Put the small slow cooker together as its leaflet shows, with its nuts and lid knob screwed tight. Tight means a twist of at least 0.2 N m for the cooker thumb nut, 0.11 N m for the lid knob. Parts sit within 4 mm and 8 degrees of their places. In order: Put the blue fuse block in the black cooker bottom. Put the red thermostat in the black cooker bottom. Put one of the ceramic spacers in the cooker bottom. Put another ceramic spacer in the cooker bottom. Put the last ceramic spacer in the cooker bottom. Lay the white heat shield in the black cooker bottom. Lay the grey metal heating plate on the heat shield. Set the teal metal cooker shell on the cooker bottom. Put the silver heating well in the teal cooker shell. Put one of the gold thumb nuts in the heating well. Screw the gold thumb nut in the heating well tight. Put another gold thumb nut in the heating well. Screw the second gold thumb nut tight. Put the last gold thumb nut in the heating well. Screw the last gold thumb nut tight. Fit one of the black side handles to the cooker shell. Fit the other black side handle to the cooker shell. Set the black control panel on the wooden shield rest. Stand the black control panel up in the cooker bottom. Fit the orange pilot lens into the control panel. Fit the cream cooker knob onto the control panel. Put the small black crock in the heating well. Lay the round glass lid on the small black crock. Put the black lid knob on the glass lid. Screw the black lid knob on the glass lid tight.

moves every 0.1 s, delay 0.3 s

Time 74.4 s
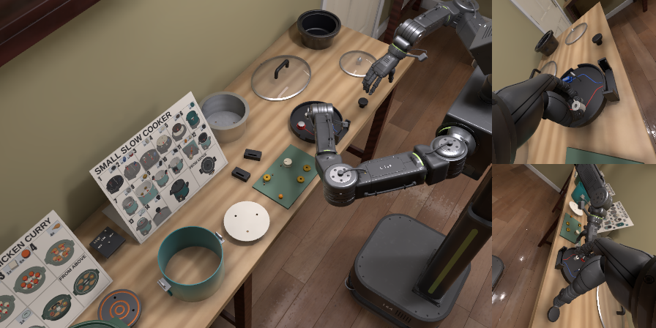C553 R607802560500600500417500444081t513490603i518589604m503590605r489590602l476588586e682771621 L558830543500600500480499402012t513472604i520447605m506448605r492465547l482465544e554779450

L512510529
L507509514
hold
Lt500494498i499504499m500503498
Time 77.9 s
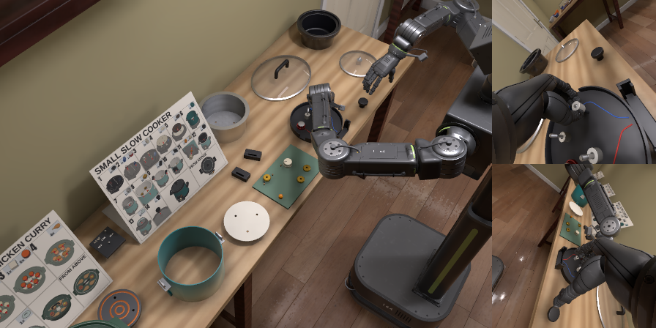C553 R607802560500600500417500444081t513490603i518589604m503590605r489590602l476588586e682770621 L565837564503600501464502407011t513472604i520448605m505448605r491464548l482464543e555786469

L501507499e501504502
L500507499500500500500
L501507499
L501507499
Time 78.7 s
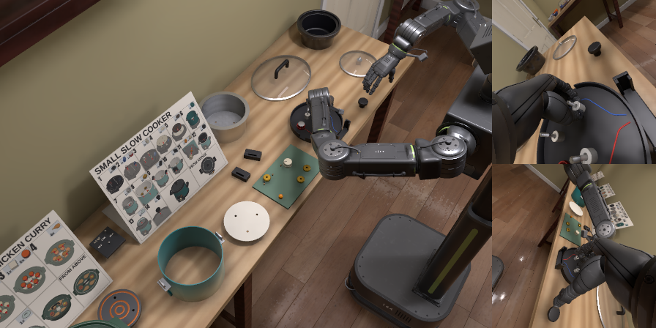C553 R607802560500600500417500444081t513490603i518589604m503590605r489590602l476588586e682770621 L565842564503600501464502407012t513472604i520448605m505448605r491464548l482464543e556789469

hold
Lt499492498
L501499499t499491498i499505499m501504499
Lr500500499
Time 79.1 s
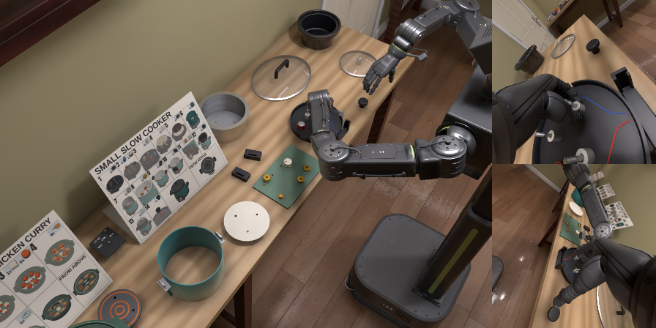C553 R607802560500600500417500444081t513490603i518589604m503590605r489590602l476588586e682770621 L565844564503600501464502407011t513472604i520448605m505449605r491464548l482464543e556790469

hold
Lt501491497
hold
hold
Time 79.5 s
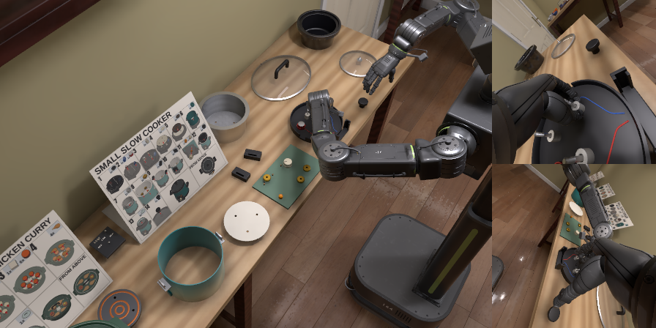C553 R607802560500600500417500444081t513490603i518589604m503590605r489590602l476588586e682770621 L565844564503600501464502407011t512472604i519448605m506448605r491464547l482464543e556790469

L500500499t501494498i500503499m500503499
Lt500499500i500501500m500501500
Lt500501500i500499500m500499500
Lt500502500i499498500m500498500
Lt500502500i499498500m500498500
Lt500503500i500497500m500497500
Lt500505500i500495500m500495500r500500501l500501502
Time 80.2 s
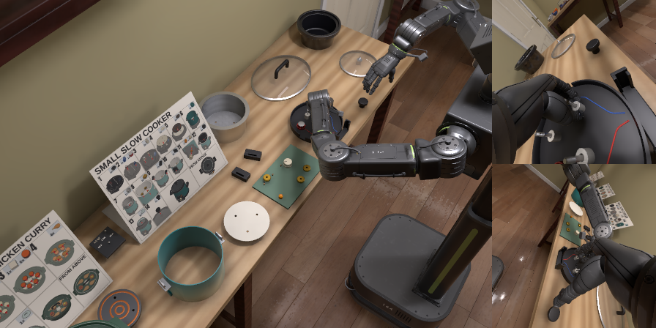C553 R607802560500600500417500444081t513490603i518589604m503590605r489590602l476588586e682770621 L565844564503600501464502407014t512474604i520447606m506447605r491464547l482464543e556790469

Lr500501503l500501503
Lr500502506l500501503
Li501499500m499499500l501502504
Ll501501503
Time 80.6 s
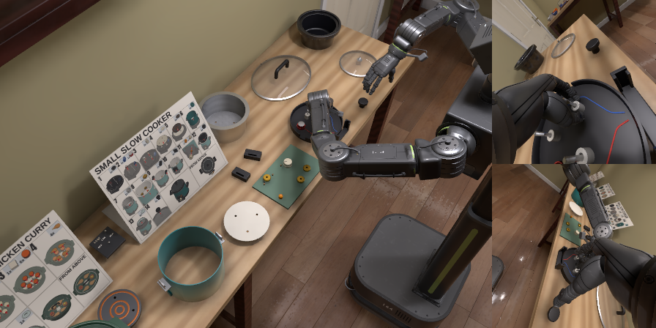C553 R607802560500600500417500444081t513490603i518589604m503590605r489590602l476588586e682770621 L565844564503600501464502407023t512478604i519442606m506442605r491465548l481465544e556790469

Lr500500502l500500502
Lr500500502l500500501
Ll500500501
L501494499r500500502
L501481499l501500501
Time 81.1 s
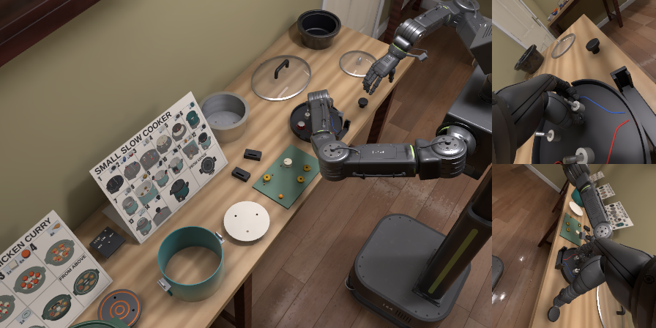C553 R607802560500600500417500444081t513490603i518589604m503590605r489590602l476588586e682770621 L565844564503600501464502407025t512479604i520441606m505441605r491466554l482467548e556790469

L500468499500498499500
L498461499499493498500
L497462498498487496500l500500501
L494470497497482494500
L492478496497479493500
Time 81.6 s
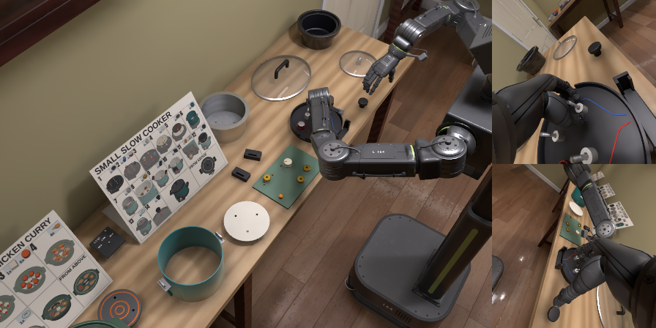C553 R607802560500600500417500444081t513490603i518589604m503590605r489590602l476588586e682770621 L565838564503600501465502406025t512479604i520441606m505441605r491466556l482467549e555786468

L491484496496477492500e498488494
L490487495496476492500e498487494
L491488495496475492500
L490488495496475493500
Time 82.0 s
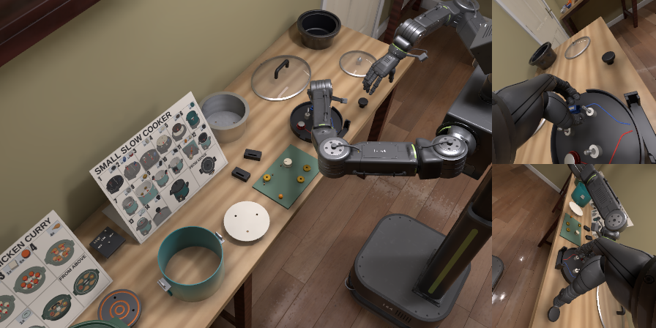C553 R607802560500600500417500444081t513490603i518589604m503590605r489590602l476588586e682770621 L563829563510600499483501401025t512479604i520441606m505441605r491466556l482467550e554782466

L490488495496475493500
L490487495496476493500
L490488495497476492500
L490487495497476492500
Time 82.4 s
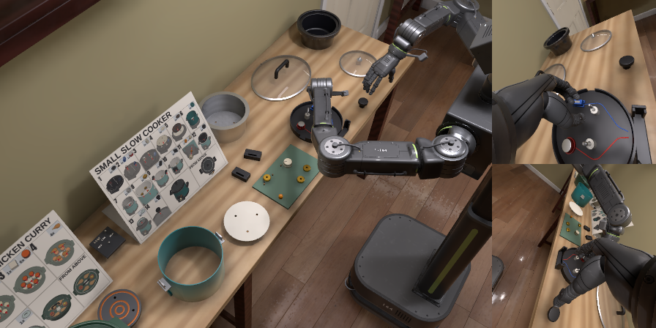C553 R607802560500600500417500444081t513490603i518589604m503590605r489590602l476588586e682770621 L560825562518598499510497401025t512479604i520441606m505441605r491466556l482467550e554778464

L490488495497476493500
L492489495496477493500
L494491496497481494500
L496493497498486496500
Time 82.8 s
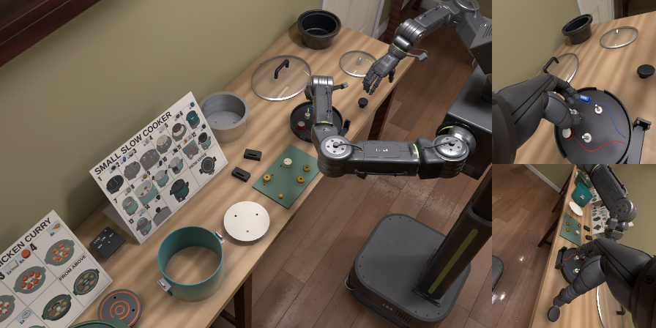C553 R607802560500600500417500444081t513490603i518589604m503590605r489590602l476588586e682770621 L557822560527596501536491407025t512479604i520441606m505441605r491466556l482467550e554775462

L498496498499492498500
L500498499
hold
hold
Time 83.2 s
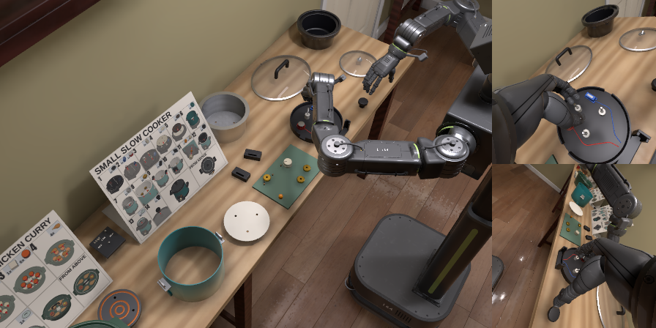C553 R607802560500600500417500444081t513490603i518589604m503590605r489590602l476588586e682770621 L555819559532594504553485416025t512479604i520441606m505441605r491466556l482467550e554774462

hold
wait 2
B501505505
B503515515
B506528527
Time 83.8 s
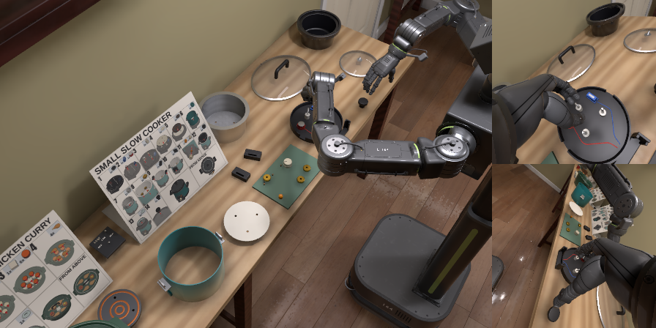C553 R607802560500600500417500444081t513490603i518589604m503590605r489590602l476588586e682770621 L555819559533594504554485417025t512479604i520441606m505441605r491466556l482467550e554774462

B508540538
B509550548
B510558556
B510563561
